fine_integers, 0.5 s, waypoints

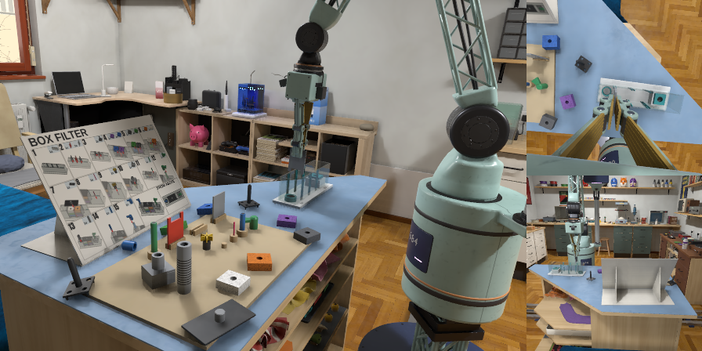R 465 -223 175, 3 -3 -100, -61 -79 0, 3. Base. Camera 751 1014 465, -14 -95 -29, -99 13 6
46482,-22252,17473,29560,-10078,601,291,0,0,0

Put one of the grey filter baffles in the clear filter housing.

46369,-22165,16546,29354,-10023,1565,0,4,9,-1
